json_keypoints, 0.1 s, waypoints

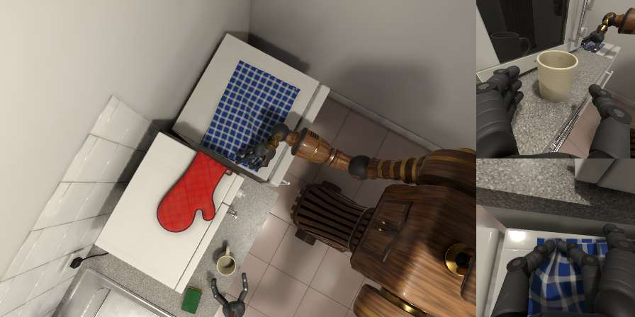R 590 -12 31, 11 66 -74, 97 10 24, 0, tips 0 -10 145, 23 78 145, 0 8 148, -23 89 140. L 456 465 134, 63 -75 -21, -77 -64 0, 108, tips 0 63 145, 23 -62 147, 0 -62 147, -23 -61 147. Camera 616 99 1385, 4 -8 -100, -88 -48 0
{"right": {"points": [576.1, -90.9, 119.8, 580.0, -12.5, 28.5, 599.3, -10.6, 33.2], "thumb": [0.0, -9.5, 145.1], "index": [23.0, 78.1, 145.3], "middle": [0.0, 7.8, 147.5], "ring": [-23.0, 88.6, 140.3]}, "left": {"points": [380.7, 554.8, 158.5, 406.8, 423.8, 133.7, 504.9, 505.4, 134.0], "thumb": [0.0, 63.4, 145.3], "index": [23.0, -62.1, 146.8], "middle": [0.0, -61.9, 146.8], "ring": [-23.0, -61.4, 146.9]}}

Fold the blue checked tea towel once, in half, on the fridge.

{"right": {"points": [565.9, -91.1, 122.1, 569.8, -12.7, 30.8, 589.1, -10.7, 35.5], "thumb": [0.0, 6.7, 137.0], "index": [23.0, 77.4, 144.9], "middle": [0.0, -18.2, 133.4], "ring": [-23.0, 88.2, 140.8]}, "left": {"points": [381.2, 555.0, 158.5, 407.2, 423.8, 133.8, 505.6, 505.6, 134.1], "thumb": [0.0, 63.8, 145.2], "index": [23.0, -62.4, 146.7], "middle": [0.0, -62.0, 146.9], "ring": [-23.0, -61.7, 146.8]}}
